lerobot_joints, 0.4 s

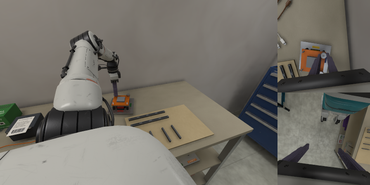R joints 125 30 -89 100 -56 102 -106, 371 -104 1206, 0 0 -100, 0 100 0, 128. L joints -13 108 -52 47 -27 64 111, 186 798 932, 0 0 -100, 6 100 0, 23. Torso joints 404. Base. Head 70 33. Camera 101 84 1393, 29 79 -54, 94 -34 0
{"right_j1.pos": 125.4, "right_j2.pos": 30.2, "right_j3.pos": -88.9, "right_j4.pos": 100.4, "right_j5.pos": -55.9, "right_j6.pos": 102.1, "right_j7.pos": -105.7, "right_grip.pos": 100, "left_j1.pos": -12.8, "left_j2.pos": 108.0, "left_j3.pos": -51.6, "left_j4.pos": 47.4, "left_j5.pos": -26.7, "left_j6.pos": 64.4, "left_j7.pos": 110.9, "left_grip.pos": 18, "t1.pos": 403.7, "forward.pos": 0.0, "left.pos": 0.0, "turn_left.pos": 0.0, "pan.pos": 69.9, "tilt.pos": 32.9}

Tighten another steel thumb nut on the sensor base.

{"right_j1.pos": 125.4, "right_j2.pos": 30.2, "right_j3.pos": -88.9, "right_j4.pos": 100.4, "right_j5.pos": -55.9, "right_j6.pos": 102.1, "right_j7.pos": -105.7, "right_grip.pos": 100, "left_j1.pos": -3.2, "left_j2.pos": 106.8, "left_j3.pos": -54.1, "left_j4.pos": 49.0, "left_j5.pos": -34.7, "left_j6.pos": 65.0, "left_j7.pos": 63.0, "left_grip.pos": 0, "t1.pos": 403.7, "forward.pos": -0.1, "left.pos": 0.0, "turn_left.pos": 0.0, "pan.pos": 69.9, "tilt.pos": 32.9}
